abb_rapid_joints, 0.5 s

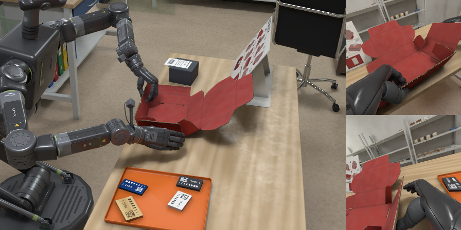R joints 73 63 -64 97 79 -24 62, 640 -231 68, 25 80 -54, 96 -25 8, 96, tips 16 -12 123, 21 103 125, 4 105 126, -12 105 122, -28 100 104. L joints 111 42 -103 118 55 -51 88, 519 40 44, 0 -36 -93, -98 17 -7, 0, tips 15 -39 123, 21 -52 124, 4 -52 123, -12 -50 120, -27 -52 110. Torso joints 155. Base. Camera 786 -1613 1017, -8 84 -53, 99 12 4
T_ROB_R: MoveAbsJ [72.9,62.8,-63.7,97.0,79.5,-24.1,62.4], vmax, fine, tool0;
T_ROB_R: g_MoveTo 96.0;
T_ROB_R: Set_thumb [16.4,-12.3,122.7];
T_ROB_R: Set_index [21.3,102.9,125.2];
T_ROB_R: Set_middle [3.8,104.7,125.7];
T_ROB_R: Set_ring [-12.4,105.3,121.5];
T_ROB_R: Set_little [-27.5,100.4,104.4];
T_ROB_L: MoveAbsJ [111.2,42.0,-102.6,118.3,55.4,-50.9,88.2], vmax, fine, tool0;
T_ROB_L: g_MoveTo 0.0;
T_ROB_L: Set_thumb [15.1,-38.9,122.9];
T_ROB_L: Set_index [21.4,-51.7,124.0];
T_ROB_L: Set_middle [3.7,-51.5,123.1];
T_ROB_L: Set_ring [-11.7,-50.0,119.8];
T_ROB_L: Set_little [-27.1,-52.1,109.6];
Set_torso [154.9];
Set_base [0.0,0.0,0.0];

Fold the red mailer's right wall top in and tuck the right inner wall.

T_ROB_R: MoveAbsJ [73.8,56.0,-63.0,87.7,91.8,-26.8,51.2], vmax, fine, tool0;
T_ROB_R: Set_thumb [18.1,-10.1,123.2];
T_ROB_R: Set_index [21.4,104.3,125.1];
T_ROB_R: Set_middle [3.8,104.9,125.7];
T_ROB_R: Set_ring [-12.3,105.5,122.0];
T_ROB_R: Set_little [-28.3,103.6,102.3];
T_ROB_L: MoveAbsJ [110.9,41.8,-102.9,118.3,55.6,-50.8,88.1], vmax, fine, tool0;
T_ROB_L: Set_thumb [17.5,-70.1,106.8];
T_ROB_L: Set_index [19.2,-33.4,114.5];
T_ROB_L: Set_middle [4.8,-41.6,117.8];
T_ROB_L: Set_ring [-11.9,-47.8,118.4];
T_ROB_L: Set_little [-27.0,-52.0,109.6];
Set_base [0.0,-0.1,0.0];
